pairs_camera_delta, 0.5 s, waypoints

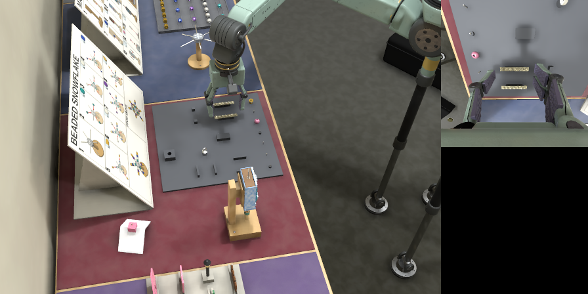R 15 -112 1504, -1 66 75, -98 12 -12, 74. Base. Camera 1110, 0 -66 -75

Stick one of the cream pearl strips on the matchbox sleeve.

position x=-2 y=-4 z=+4 rotation rx=+0.4 ry=+0.7 rz=-0.6
